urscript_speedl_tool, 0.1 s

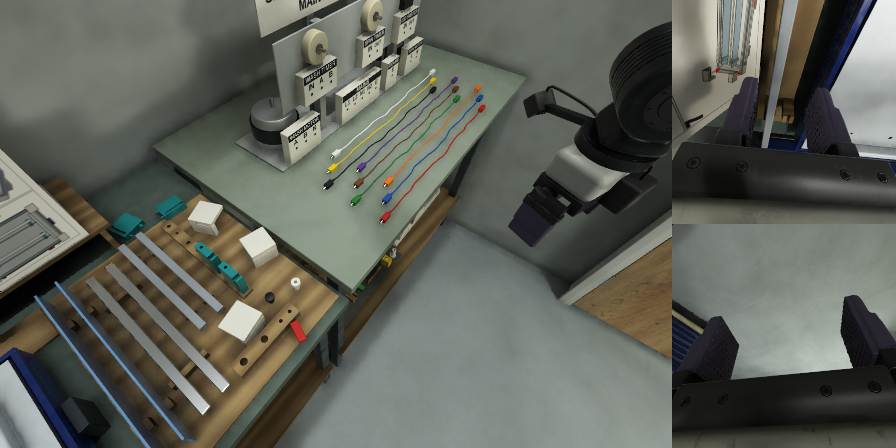R 276 315 252, 0 100 0, 87 0 49, 94. L -763 426 -6, 0 100 0, 78 0 -62, 44. Base. Head -29 53. Camera 618, 0 80 60, 100 0 0

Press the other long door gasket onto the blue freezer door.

speedl(in_tool([0.000, 0.000, 0.000, 0.00, 0.00, 0.00]), a=5) # right
rq_move(0) # right
speedl(in_tool([-0.003, -0.005, 0.060, -0.02, 0.02, 0.01]), a=5) # left
rq_move(189) # left
set_base([0.000, 0.000, 0.00])
set_head([0.00, 0.00])
